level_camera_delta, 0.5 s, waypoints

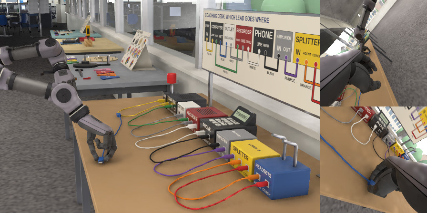R -184 474 1170, 2 98 -17, 100 0 9, 15, tips 15 32 124, 22 62 126, 5 61 125, -11 40 66, -27 38 60. L -375 396 1543, 24 96 -16, -24 23 94, 29, tips 15 -25 125, 22 -69 125, 5 -69 125, -11 -40 66, -27 -38 60. Base. Camera 1291, 0 26 97, 100 0 0

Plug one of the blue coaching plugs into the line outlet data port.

R499501500500500500485t504531487i499484495m500486494r500500497l500500497 L500500500500500500501t500500500i500500500m500500500r500500500l500500500 B500500500
